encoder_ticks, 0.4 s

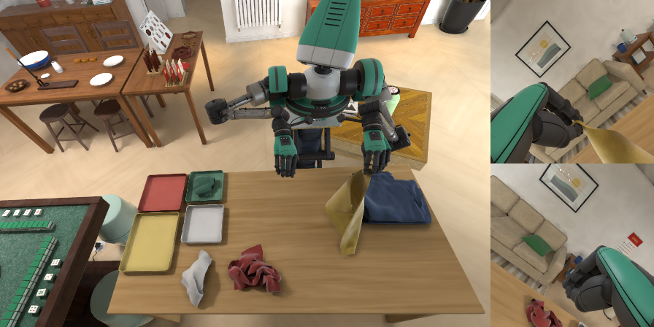R joints 86 67 -62 131 43 -72 60, 519 -188 402, 50 1 -87, 86 8 50, 0, tips 14 45 122, 21 50 125, 4 47 123, -12 51 122, -27 53 109. L joints 56 22 -33 127 12 -98 34, 518 81 402, 50 1 -86, -86 13 -50, 0, tips 17 -38 125, 24 -50 126, 4 -51 126, -13 -47 122, -28 -48 110. Torso joints 286. Base. Camera 1011 -276 1108, -61 -8 -79, -1 100 -9
3022,2814,1342,3538,2532,1230,2727,0,14,45,122,21,50,125,4,47,123,-12,51,122,-27,53,109,2686,2299,1670,3490,2190,927,2438,0,17,-38,125,24,-50,126,4,-51,126,-13,-47,122,-28,-48,110,286,0,0,2048

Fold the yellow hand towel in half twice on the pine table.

3022,2815,1343,3538,2532,1230,2727,0,17,56,117,20,40,121,4,45,123,-13,51,122,-27,53,109,2686,2299,1670,3490,2190,927,2439,0,17,-60,116,19,-37,120,5,-44,123,-13,-47,122,-28,-48,110,286,0,0,2048
